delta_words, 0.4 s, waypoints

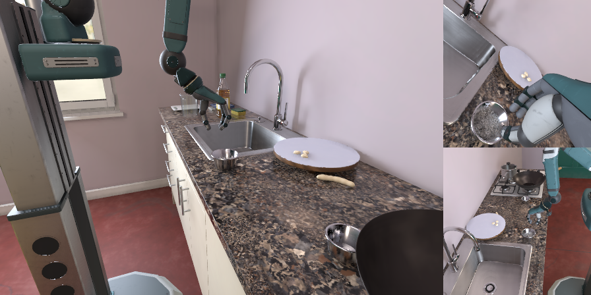R -26 214 759, 3 100 1, 99 -3 16, 26, tips 15 26 124, 21 67 125, 4 67 125. Camera 371, 0 36 93, 100 1 0

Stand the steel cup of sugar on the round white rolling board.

R left 10 down 40 tipaway 2 tipright 15i500500500m500501500
